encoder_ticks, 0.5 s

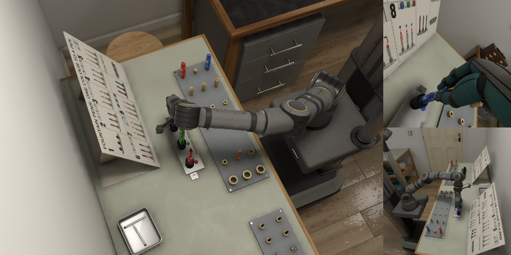R joints -33 61 -82 54 26 90 72, 563 -93 965, -1 0 -100, -12 -99 0, 3, tips 14 31 105, 19 47 106, 3 47 105. Torso joints 435. Base. Camera 776 476 2148, -19 -39 -90, -92 38 3
1675,2741,1118,2659,2342,3074,2862,3,14,31,105,19,47,106,3,47,105,435,0,0,2048

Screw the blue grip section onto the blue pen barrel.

1676,2742,1119,2658,2343,3073,2862,19,13,23,105,20,56,105,3,56,105,435,0,0,2048
